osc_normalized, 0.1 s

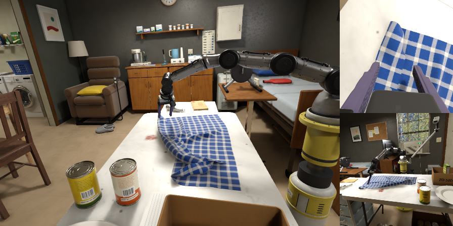R 664 -253 61, 19 -40 -90, -90 -44 0, 57. Camera 476 694 419, 16 -93 -34, -99 -14 -6

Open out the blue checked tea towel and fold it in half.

[-0.001, -0.019, -0.025, 0.000, 0.000, 0.013, -0.42]
